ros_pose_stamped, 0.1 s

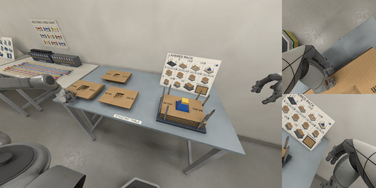R 581 -432 264, 8 1 -100, 99 -8 8, 56, tips 13 15 134, 26 87 135, 7 87 135, -11 43 71. L 534 663 56, 82 -4 -57, 56 -3 82, 5, tips 16 -37 133, 26 -58 135, 7 -58 135, -11 -43 69. Base. Head 14 41. Camera 136 22 555, 73 19 -66, 25 -97 0
right_pose: {position: {x: 0.5811, y: -0.4325, z: 0.2640}, orientation: {x: 0.735, y: 0.677, z: 0.033, w: 0.024}}
right_gripper: {position: 0.0561}
right_thumb: {thumb_x: 0.0127, thumb_y: 0.0146, thumb_z: 0.1338}
right_index: {index_x: 0.0257, index_y: 0.0868, index_z: 0.1354}
right_middle: {middle_x: 0.0070, middle_y: 0.0869, middle_z: 0.1352}
right_ring: {ring_x: -0.0107, ring_y: 0.0434, ring_z: 0.0708}
left_pose: {position: {x: 0.5343, y: 0.6626, z: 0.0562}, orientation: {x: 0.641, y: 0.610, z: 0.322, w: 0.337}}
left_gripper: {position: 0.0049}
left_thumb: {thumb_x: 0.0164, thumb_y: -0.0370, thumb_z: 0.1335}
left_index: {index_x: 0.0256, index_y: -0.0579, index_z: 0.1351}
left_middle: {middle_x: 0.0067, middle_y: -0.0582, middle_z: 0.1347}
left_ring: {ring_x: -0.0108, ring_y: -0.0435, ring_z: 0.0688}
base: {forward: 0.0000, left: 0.0000, turn_left: 0.000}
head: {pan: 0.250, tilt: 0.721}

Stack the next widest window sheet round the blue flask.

right_pose: {position: {x: 0.5808, y: -0.4325, z: 0.2641}, orientation: {x: 0.735, y: 0.677, z: 0.033, w: 0.024}}
right_gripper: {position: 0.0563}
right_thumb: {thumb_x: 0.0130, thumb_y: 0.0148, thumb_z: 0.1338}
right_index: {index_x: 0.0257, index_y: 0.0868, index_z: 0.1356}
right_middle: {middle_x: 0.0069, middle_y: 0.0863, middle_z: 0.1353}
right_ring: {ring_x: -0.0107, ring_y: 0.0434, ring_z: 0.0705}
left_pose: {position: {x: 0.5261, y: 0.6626, z: 0.0619}, orientation: {x: 0.621, y: 0.593, z: 0.353, w: 0.372}}
left_gripper: {position: 0.0000}
left_thumb: {thumb_x: 0.0182, thumb_y: -0.0574, thumb_z: 0.1268}
left_index: {index_x: 0.0230, index_y: -0.0476, index_z: 0.1313}
left_middle: {middle_x: 0.0058, middle_y: -0.0479, middle_z: 0.1299}
left_ring: {ring_x: -0.0108, ring_y: -0.0435, ring_z: 0.0658}
base: {forward: 0.0000, left: -0.0002, turn_left: 0.000}
head: {pan: 0.248, tilt: 0.722}
